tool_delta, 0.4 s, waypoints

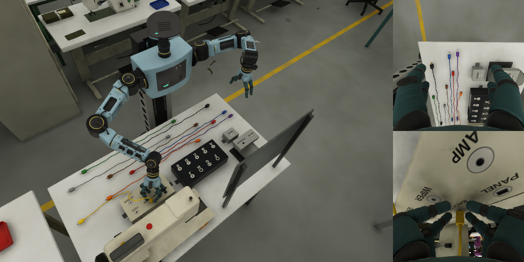R -158 1236 413, -6 85 -52, 99 0 -13, 21, tips 19 -19 109, 19 19 109, -19 21 131, -19 -21 131. L 318 1030 1003, 0 100 0, 61 0 -79, 112, tips 19 66 131, 19 -66 131, -19 -66 131, -19 66 131. Base. Camera 1306, 5 83 56, 100 -6 0

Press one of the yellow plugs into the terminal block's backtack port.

R489503486500500500501t500500500i500500500m500501500r500500500 L500500500 B500500500
